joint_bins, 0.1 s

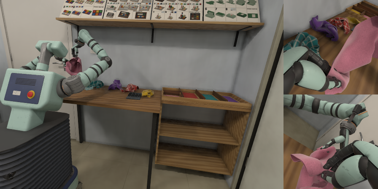R joints 133 55 -42 91 153 -116 48, 471 -39 1115, 0 0 -100, 30 95 0, 0, tips 14 36 103, 17 48 105, 3 48 104. L joints 101 63 -29 97 153 -102 89, 505 78 1030, -62 -53 -59, -77 57 30, 0, tips 12 -32 105, 18 -38 104, 5 -39 106. Torso joints 56. Base. Camera -648 -791 1158, 95 14 -27, 16 -99 6

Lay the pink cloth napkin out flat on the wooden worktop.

127 131 127 133 125 130 132 0 128 128 128 128 128 128 128 128 128 137 132 124 127 129 120 132 0 128 128 128 128 128 128 128 128 128 128 128 128 128
